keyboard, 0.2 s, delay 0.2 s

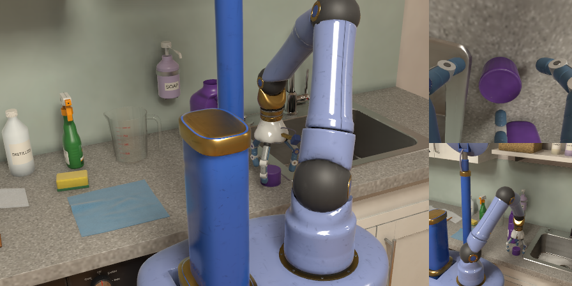R 132 678 1336, 0 100 -1, -99 0 -14, 99, tips 0 -58 147, 50 29 146, -50 29 146. Camera 719, -1 41 91, 100 3 0

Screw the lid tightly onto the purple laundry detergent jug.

> x20 thumb 0 7 0 index 1 0 0 middle -1 0 0
